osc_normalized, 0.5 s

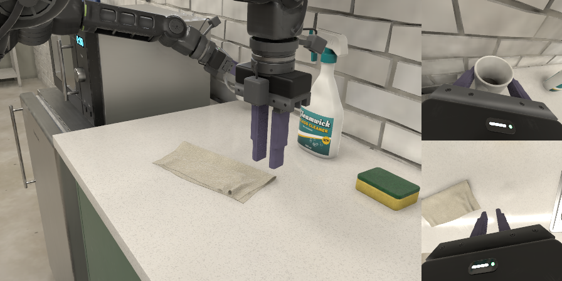R 582 -283 112, 3 1 -100, 17 -99 0, 25. L 886 158 94, 80 -33 -50, -38 -92 0, 77. Camera 180 -748 406, 49 77 -40, 85 -53 2

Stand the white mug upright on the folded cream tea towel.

[0.000, 0.000, 0.000, 0.000, 0.000, 0.000, 0.55, -0.127, -0.117, 0.002, 0.000, 0.003, -0.014, -0.23]
